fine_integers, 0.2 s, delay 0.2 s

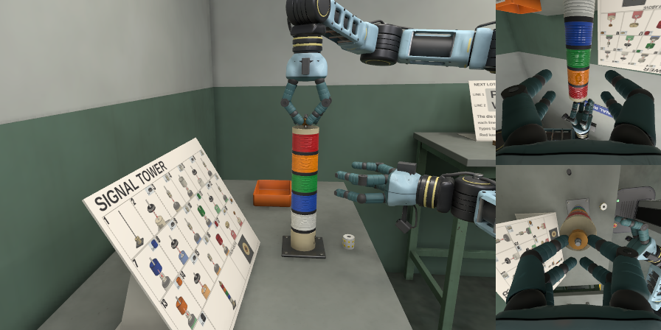R 526 -101 312, 0 0 -100, -100 8 0, 23, tips 18 -20 131, 19 19 131, -19 9 128, -19 -10 128. L 432 -70 190, 88 -48 0, 48 88 0, 74, tips 19 45 131, 19 -45 131, -19 -45 131, -19 45 131. Base. Camera 551 650 407, 13 -96 -25, -99 -13 -2
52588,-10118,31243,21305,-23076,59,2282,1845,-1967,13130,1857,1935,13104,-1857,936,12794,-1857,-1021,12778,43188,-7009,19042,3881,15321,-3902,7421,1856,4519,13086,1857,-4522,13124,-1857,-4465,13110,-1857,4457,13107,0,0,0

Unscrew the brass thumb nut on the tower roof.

51104,-10672,31245,29041,-12029,41,812,1845,-1500,13017,1957,1250,12872,-1857,1246,12942,-1857,-1317,12923,43189,-7059,19014,3885,15326,-3898,7414,1856,4530,13086,1857,-4536,13124,-1857,-4478,13111,-1857,4477,13107,-3,-9,0
